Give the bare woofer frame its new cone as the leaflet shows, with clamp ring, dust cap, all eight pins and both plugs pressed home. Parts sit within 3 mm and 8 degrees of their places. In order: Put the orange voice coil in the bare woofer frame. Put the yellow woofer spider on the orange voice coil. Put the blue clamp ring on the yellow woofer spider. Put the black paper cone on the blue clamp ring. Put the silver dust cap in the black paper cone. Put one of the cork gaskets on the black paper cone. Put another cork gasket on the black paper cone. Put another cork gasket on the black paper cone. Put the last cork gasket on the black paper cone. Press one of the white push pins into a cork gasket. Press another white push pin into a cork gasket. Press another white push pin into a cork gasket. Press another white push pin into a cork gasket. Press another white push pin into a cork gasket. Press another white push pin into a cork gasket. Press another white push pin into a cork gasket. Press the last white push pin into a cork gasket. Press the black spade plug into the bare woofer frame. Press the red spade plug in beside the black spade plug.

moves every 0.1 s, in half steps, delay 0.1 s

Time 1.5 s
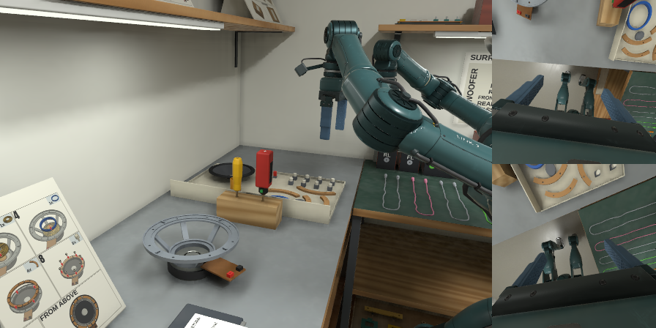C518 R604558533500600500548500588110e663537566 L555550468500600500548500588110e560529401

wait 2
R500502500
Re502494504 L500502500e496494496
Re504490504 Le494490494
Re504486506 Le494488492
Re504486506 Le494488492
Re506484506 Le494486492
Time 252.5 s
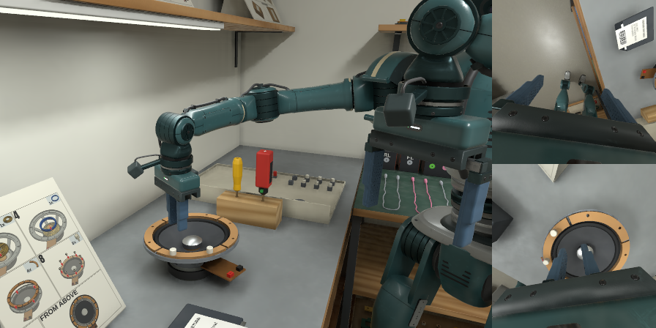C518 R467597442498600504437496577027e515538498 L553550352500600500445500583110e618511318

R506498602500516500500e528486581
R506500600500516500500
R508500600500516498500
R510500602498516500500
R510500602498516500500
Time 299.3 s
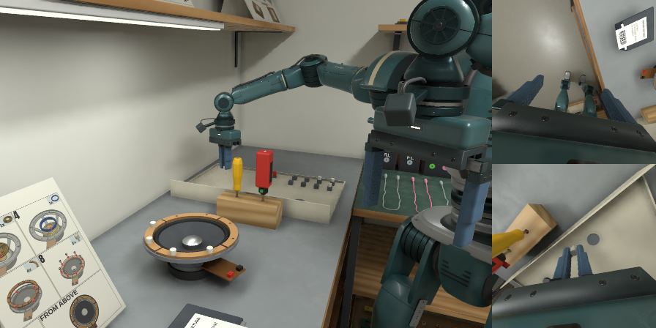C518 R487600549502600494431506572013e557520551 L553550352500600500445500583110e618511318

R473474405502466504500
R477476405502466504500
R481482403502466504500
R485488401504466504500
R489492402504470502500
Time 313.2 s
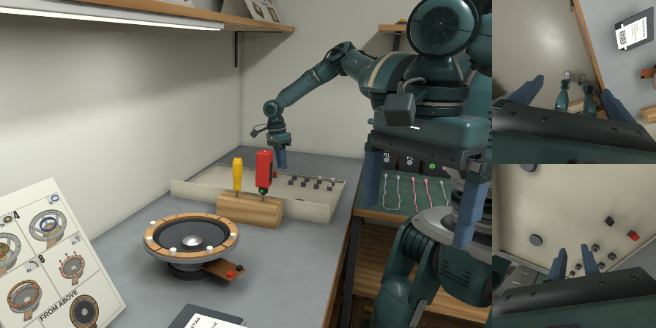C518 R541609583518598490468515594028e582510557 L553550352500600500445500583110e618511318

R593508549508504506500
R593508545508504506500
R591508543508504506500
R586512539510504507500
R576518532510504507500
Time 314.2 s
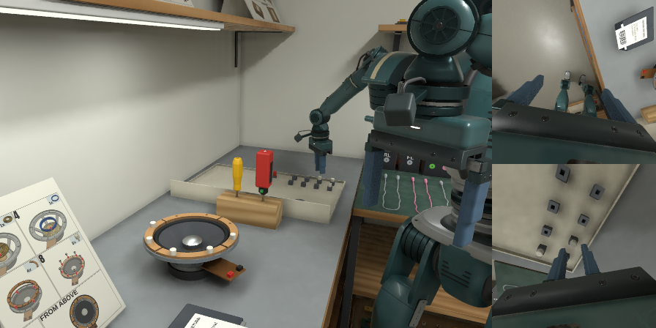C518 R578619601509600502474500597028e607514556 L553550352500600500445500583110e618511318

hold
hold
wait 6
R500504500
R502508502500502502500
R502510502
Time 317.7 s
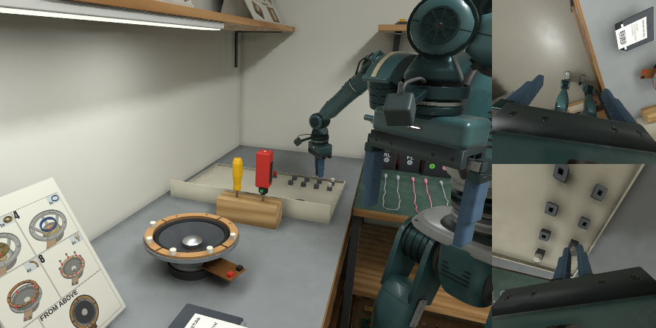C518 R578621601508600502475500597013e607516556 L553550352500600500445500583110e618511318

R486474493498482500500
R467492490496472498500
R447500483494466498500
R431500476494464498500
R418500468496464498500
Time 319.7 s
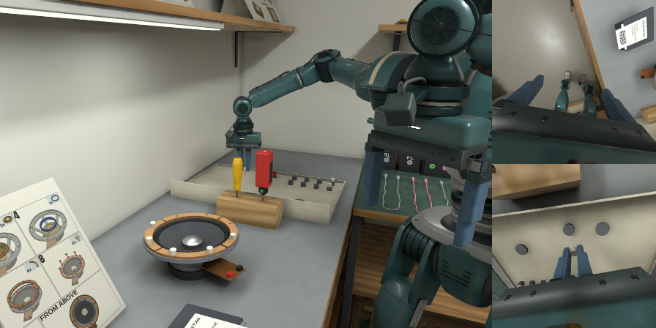C518 R502603557506600502403505525013e569516555 L553550352500600500445500583110e618511318

R436464431498474502500
R436466431500476504500
R438472429500476504500
R442476425500476502500
R453480416502482504500
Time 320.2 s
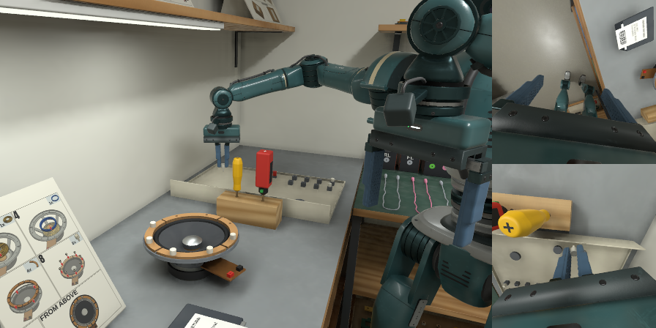C518 R485594538503600502400502501013e557520551 L553550352500600500445500583110e618511318

R467482410502492504500
R485484403502494504500
R498490398502492504500
R508496399502488504500
R515500401500482502500
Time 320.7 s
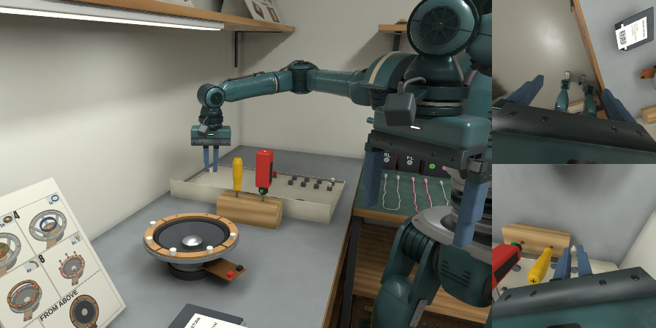C518 R480590512498600505400499491013e546525545 L553550352500600500445500583110e618511318

R523504405500480500500
R529506406500480500500
R533504406500480500500e471508476
R535506406500480500500
R535510406500480500500
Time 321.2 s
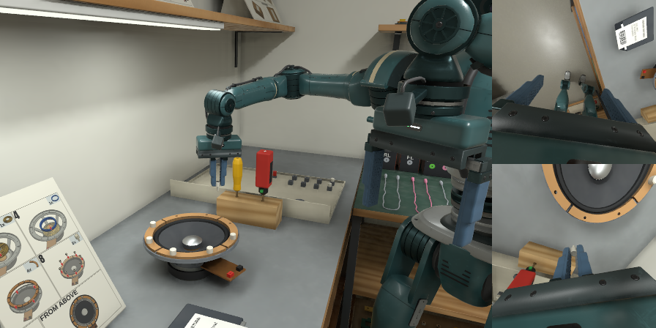C518 R487591485497600505404498473013e539528540 L553550352500600500445500583110e618511318

R535516408500478500500e462516462
R530518420500476500500
R525518439500476500500
R516528467498482500500
R503532490498490502500
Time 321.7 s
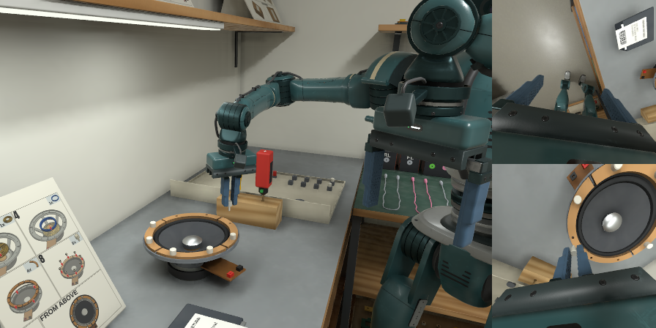C518 R495596464495600505412498453013e530532530 L553550352500600500445500583110e618511318

R500526500500496500500
R500516500
R500508500
hold
hold
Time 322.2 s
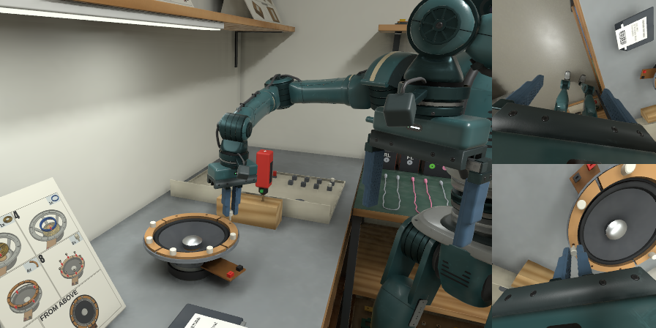C518 R495601464495600505413498451013e529534529 L553550352500600500445500583110e618511318

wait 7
R500502500
hold
R500504498
R500506498
R500506500
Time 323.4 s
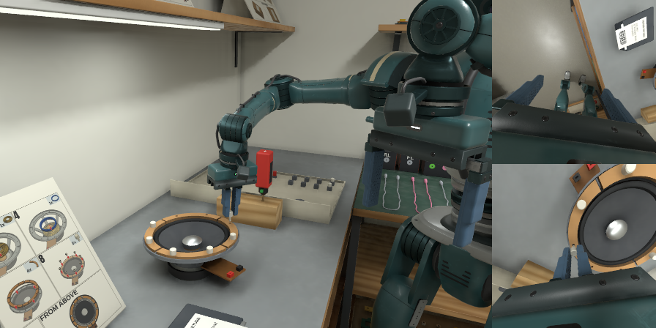C518 R495601464495600505413498451013e529534529 L553550352500600500445500583110e618511318

R500506502
R500506500
R500506500
R500506500
R500506500
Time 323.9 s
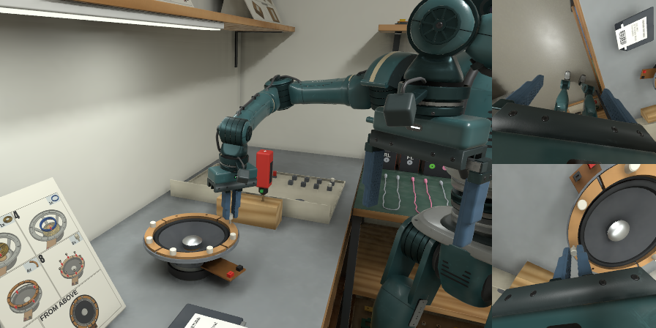C518 R495603464495600505413498451013e529534529 L553550352500600500445500583110e618511318

R500506500
R500506500
R500506500
R502508500
R502508500
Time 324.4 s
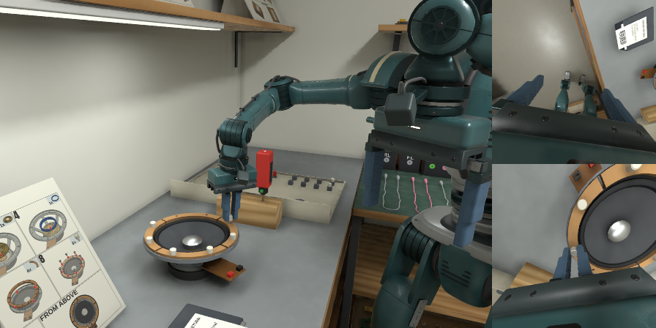C518 R495604464495600505413498451013e529535528 L553550352500600500445500583110e618511318

R502508500
R500508498
R500510498
R500512500
R500514500
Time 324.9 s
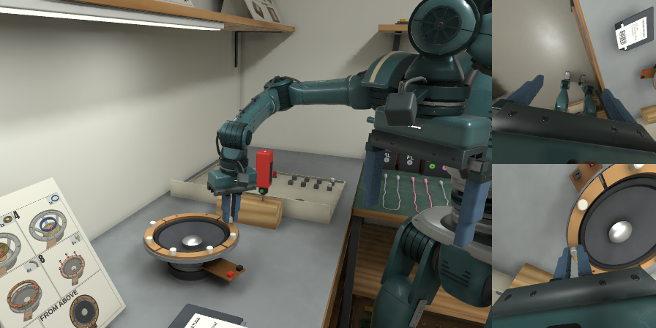C518 R495605464495600505413498451013e529535528 L553550352500600500445500583110e618511318

R500514498
R500514498
R500512500
R500512500
R500514500
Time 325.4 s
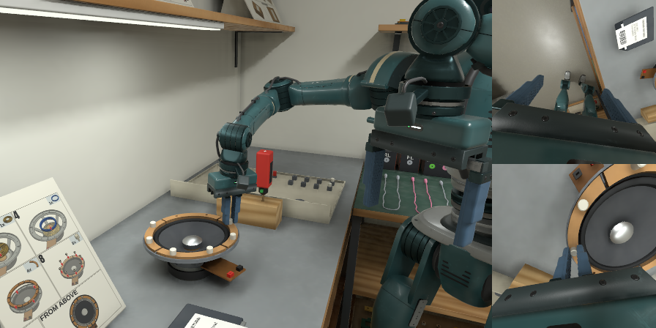C518 R495606464495600505413498451013e528535528 L553550352500600500445500583110e618511318

R500516500
R498502500
hold
hold
hold
hold
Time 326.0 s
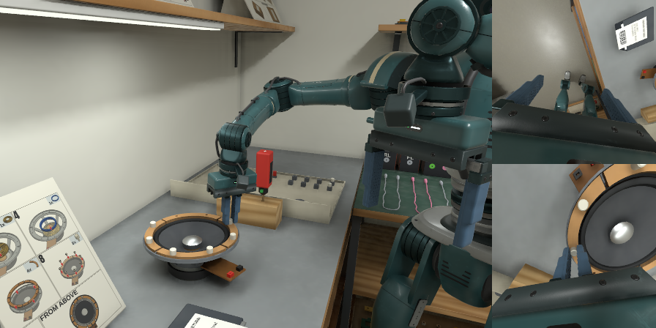C518 R495606464495600505413498451013e529535528 L553550352500600500445500583110e618511318

hold
R498500500
hold
R498498500
R498496500
hold
R498494500
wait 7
R500500500500500500500
hold
hold
hold
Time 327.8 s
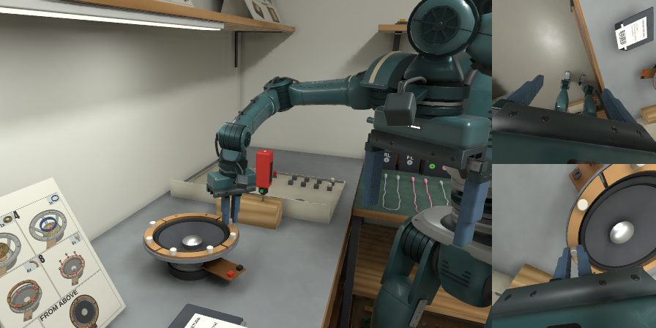C518 R495606464495600505413498451013e529535528 L553550352500600500445500583110e618511318

hold
hold
hold
hold
R500500500500500500515
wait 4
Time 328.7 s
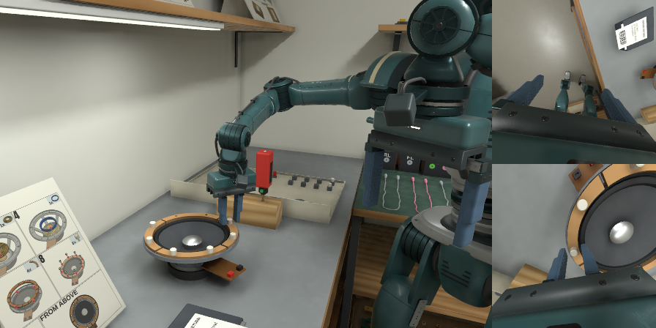C518 R495606464495600505413498451028e529535528 L553550352500600500445500583110e618511318

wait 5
R500484498500500502500
R502470498
R502460500500504500500
R498460504500510500500
R489470521500520500500
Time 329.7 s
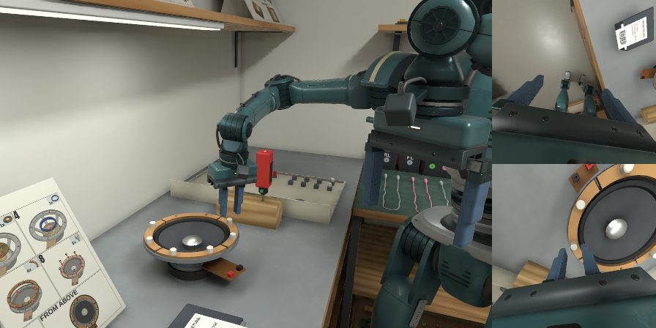C518 R495600464495600505412498453028e529534529 L553550352500600500445500583110e618511318

R478478543500530500500
R468484566500534500500
R461488584500534498500
R459490592500532498500
R461492596502530500500
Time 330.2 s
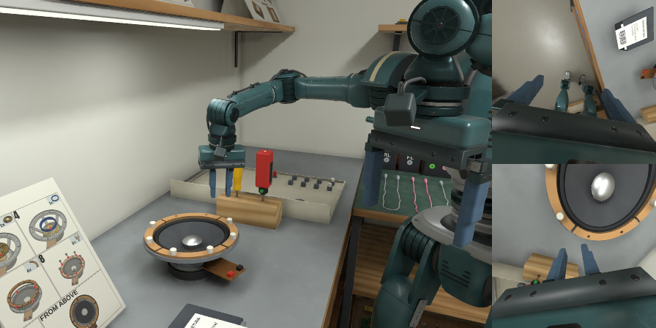C518 R487594480497600506402498480028e534531535 L553550352500600500445500583110e618511318

R463492594502528500500
R467492592500528500500
R471494596500530502500
R479498597502532500500
R494500601502532500500
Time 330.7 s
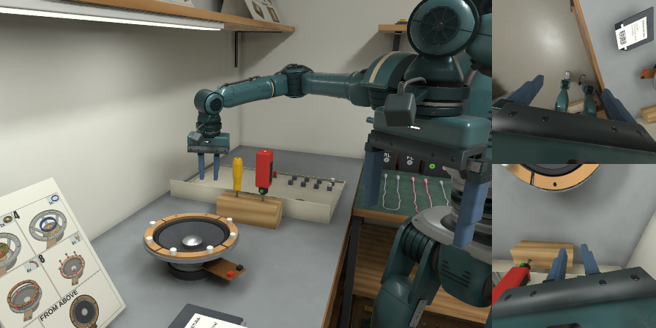C518 R478592507499600507400498508028e541527542 L553550352500600500445500583110e618511318

R506500604500530500500
R516502603500530500500
R522504601500528498500
R525504599500526498500e537488522
R531506596502528498500
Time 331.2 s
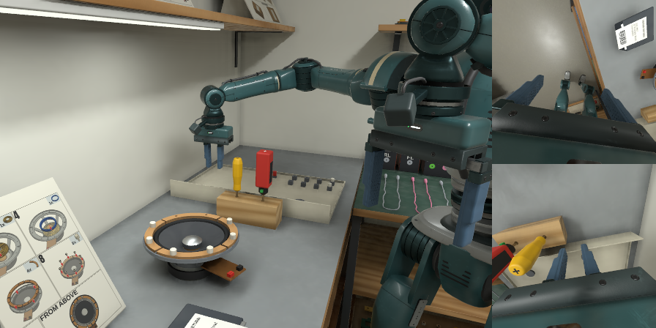C518 R481593535502600507407500536028e550523548 L553550352500600500445500583110e618511318

R541506588502530500500
R552506579500532500500
R564508567500534498500
R571508558500536498500e555482519
R581510548500536498500
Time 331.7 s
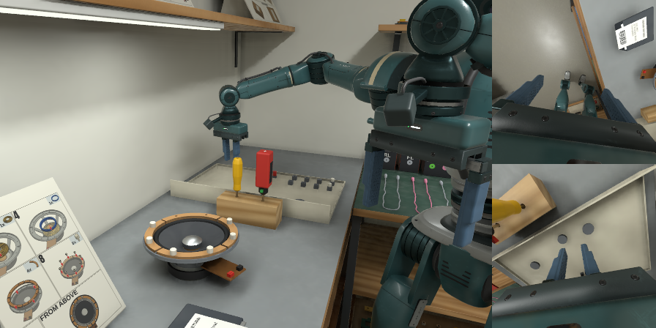C518 R495595557505600506422500562028e562518553 L553550352500600500445500583110e618511318

R590512539500534498500
R594514535500534498500
R596514531500534498500
R596514529500532498500
R596516527500532498500e568486500
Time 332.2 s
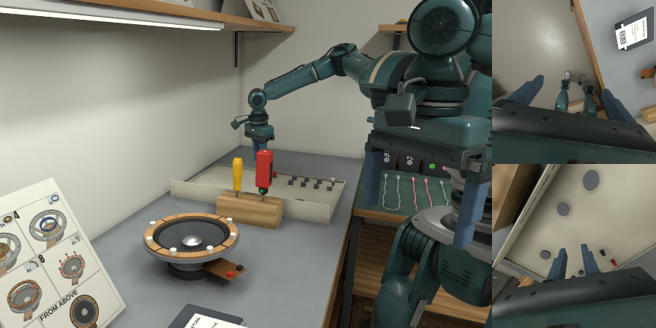C518 R520599567508600504446501584028e581511557 L553550352500600500445500583110e618511318

R594518527500534498500
R592520527498536498500
R594518527500536498500
R593516523500534498500
R595516521500534498500e551480487
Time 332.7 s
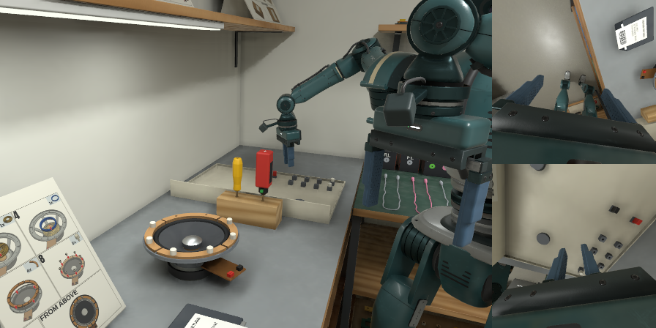C518 R546604575510599501477502597028e599507556 L553550352500600500445500583110e618511318

R597518519500534500500e531464484
R599520517502534500500e511452481
R597522515502534498500e501456484
R587524513502534498500e493472490
R575528514502536498500e488488497
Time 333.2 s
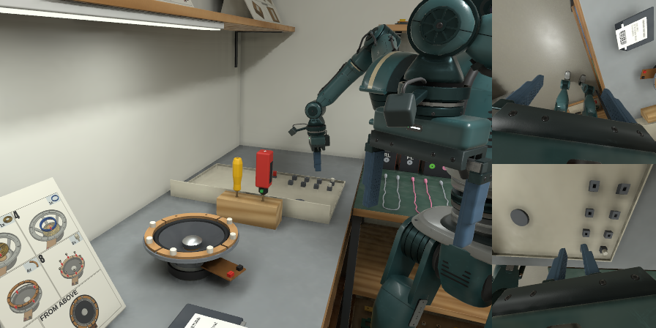C518 R573609579511599498510501599028e606498552 L553550352500600500445500583110e618511318

R551532509500534500500e482500505
R530532506500528500500e478508509
R514534505500518498500
R504534502
R500526500502502500500
